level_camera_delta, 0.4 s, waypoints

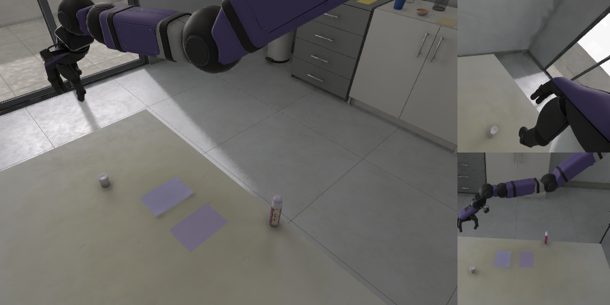R -405 420 694, 1 100 -1, -86 1 51, 59, tips 15 10 122, 24 85 123, 6 85 123, -8 32 78, -19 32 71. Base. Camera 771, 0 67 74, 100 0 0

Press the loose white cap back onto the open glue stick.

R500593500500500500501t500500500i500500500m501500500r499500500l500500501 B500500500
